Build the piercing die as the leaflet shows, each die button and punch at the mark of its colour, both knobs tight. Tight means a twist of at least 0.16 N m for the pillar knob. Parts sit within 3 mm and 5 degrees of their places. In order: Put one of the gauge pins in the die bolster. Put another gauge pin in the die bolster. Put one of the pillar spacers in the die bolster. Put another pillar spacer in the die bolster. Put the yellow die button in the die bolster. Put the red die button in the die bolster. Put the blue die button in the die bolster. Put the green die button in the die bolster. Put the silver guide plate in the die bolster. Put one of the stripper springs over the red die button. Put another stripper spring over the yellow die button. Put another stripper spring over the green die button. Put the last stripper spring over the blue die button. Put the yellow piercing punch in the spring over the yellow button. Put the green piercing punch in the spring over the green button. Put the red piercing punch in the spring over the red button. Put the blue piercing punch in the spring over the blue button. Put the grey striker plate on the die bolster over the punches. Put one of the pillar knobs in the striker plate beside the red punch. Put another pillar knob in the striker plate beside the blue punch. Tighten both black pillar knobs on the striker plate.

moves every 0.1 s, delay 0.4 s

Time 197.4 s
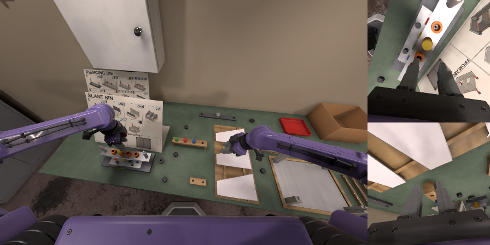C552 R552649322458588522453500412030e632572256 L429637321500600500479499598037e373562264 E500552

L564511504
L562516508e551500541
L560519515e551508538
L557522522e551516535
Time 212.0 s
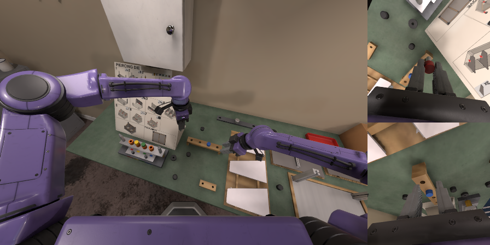C552 R551649322458588522453500412030e632571256 L497621337500600500479500598020e424546301 E500552

B501500525
L502500500
R502500499 L503500500
L503499499
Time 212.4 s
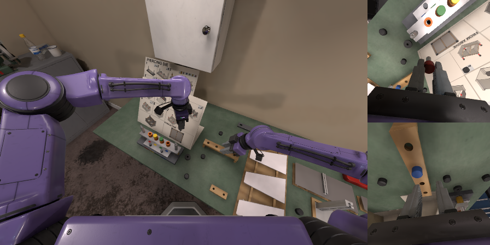C552 R551649322458588522453500412030e632571256 L497621337500600500479500598020e424546301 E500552

hold
hold
hold
L493502502
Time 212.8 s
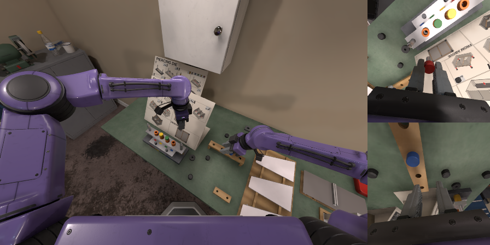C552 R551649322458588522453500412030e632571256 L497621337500600500479500598020e424546301 E500552

L485505504500501500500
L469510508500502500500
L455515511500503500500e466512494
L443519514500504500500e459516492
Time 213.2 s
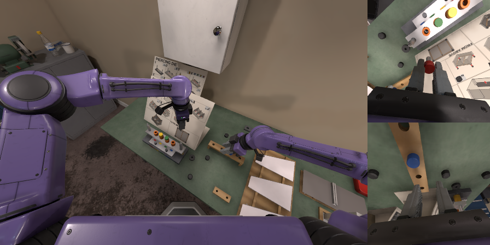C552 R552649322458588522453500412030e632572256 L497621337500600500479500598020e425546301 E500552

L439521516500504500500e458518490
L440522516500504500500e461518488
L445522514500504500500e466518488
L457519511500503501500
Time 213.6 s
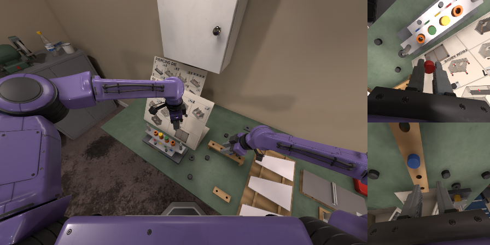C552 R551649322458588522453500412030e632572256 L488624340500600500481500598020e417548300 E500552

L470515507500502501500
L484509504
hold
hold
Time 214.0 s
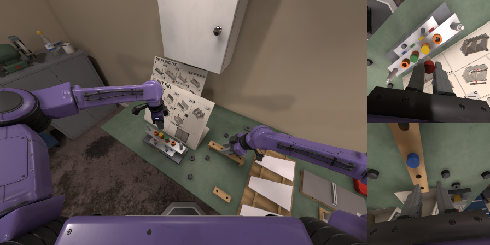C552 R552649322458588522453500412030e632572256 L469631345501600500486500599020e404554296 E500552

hold
hold
L499502500
L499504499501500500500
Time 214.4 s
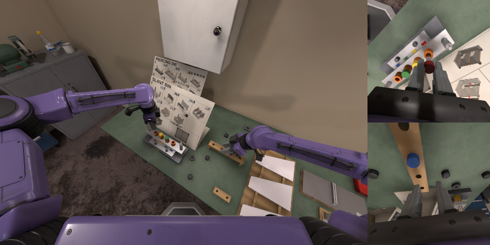C552 R552649322458588522453500412030e632572256 L461635347500600500488500599020e400557295 E500552

L499509499
L500512499
L500517500
L500520500
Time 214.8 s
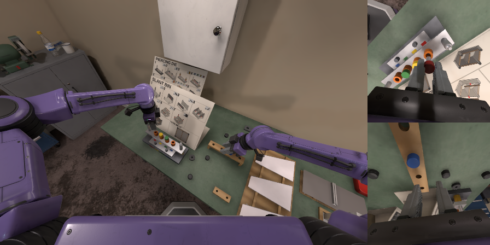C552 R551649322458588522453500412030e632572256 L460636347500600500488500599020e400557295 E500552

L500521500
L500519500e500513503
L500514500e500510502
L500509499
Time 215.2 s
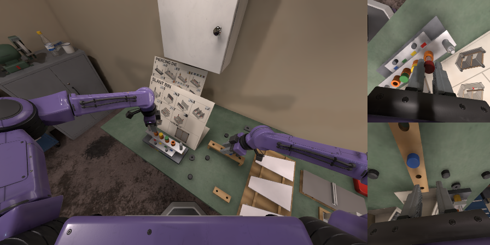C552 R551649322458588522453500412030e632572256 L460640347500600501488499599020e400558295 E500552

L500504500
hold
hold
hold
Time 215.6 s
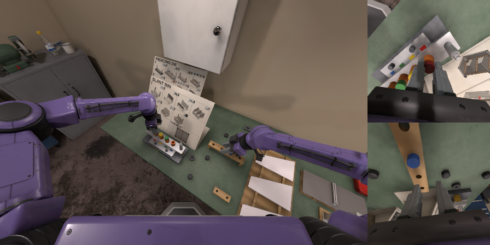C552 R551649322458588522453500412030e632571256 L460646347500600501488499599020e401562296 E500552

L499500500500500500515
L499500500500500500509
R500500500500500500505 L500499500
R502500500499500498500 L500496499
R505500499497501495504 L500491499
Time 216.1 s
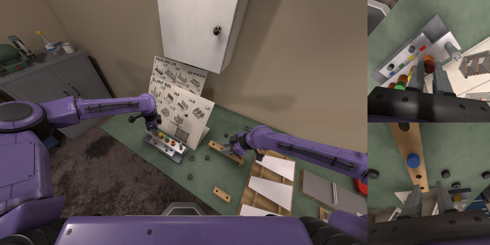C552 R551649322458588522453500412030e632572256 L460647347500600501488499599020e400562297 E500552

R510501499494502490500 L498483498
R515501498491503485503 L494478495
R518501498489503482500 L484481487
R520500497488503480500 L473490478
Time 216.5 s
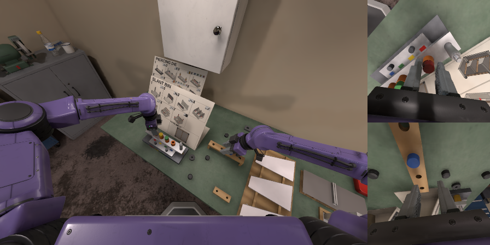C552 R552649322458588522453500412035e632571256 L460647347500600501488499599029e401562297 E500552

R520500497488503480500 L462501472e464503471
R518499497489504480500 L454508470e460509465
R515499498492503484500 L449512472e460513461
R510500498494502488500 L446514475e463515459
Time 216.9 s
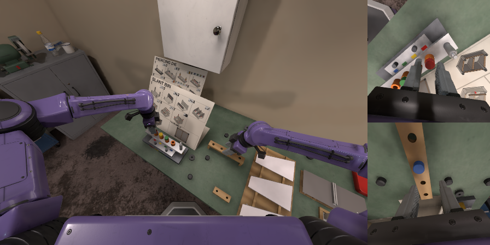C552 R556649322472595515450499413042e630568261 L458640345500600501488499599029e398559294 E500552

R506500499 L446514480e467517459
L448513485
L458511490
L470507495
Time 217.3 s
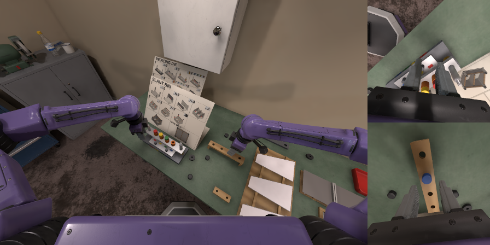C552 R562649321494600503447499415042e625561270 L444642336500600501488499599029e385561283 E500552

L483504498
R501500500
hold
hold
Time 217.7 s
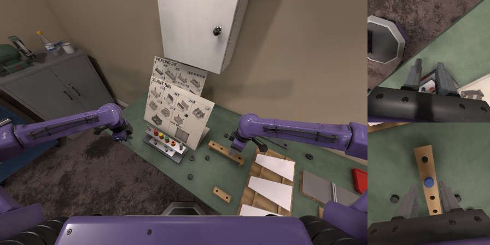C552 R564650321500600500446500416042e623560272 L427647330501600501488499599029e375566269 E500552

hold
R499505500
R499510500
R498518500
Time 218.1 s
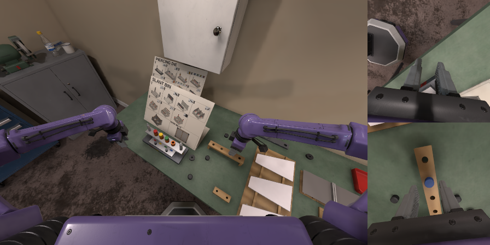C552 R564650321500600500446500416042e623560272 L422648329500600501488499599029e373567266 E500552

R498522500e496508509
R499520499e496508508
R499515499e498507505
hold
